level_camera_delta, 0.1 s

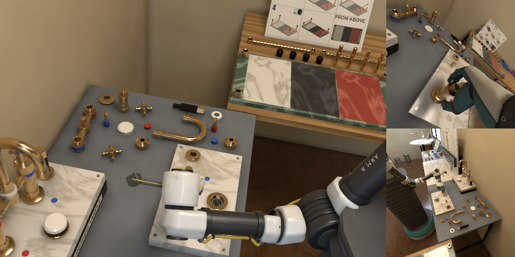R 34 841 618, 0 100 0, 17 0 98, 49, tips 15 15 124, 24 79 125, 6 79 125, -10 41 63, -22 40 57. Base. Camera 938, 6 69 73, 100 -8 0

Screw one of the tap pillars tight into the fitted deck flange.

R500499501500488500499t500500500i500500500m500500500r500500501l501499502 B500500500
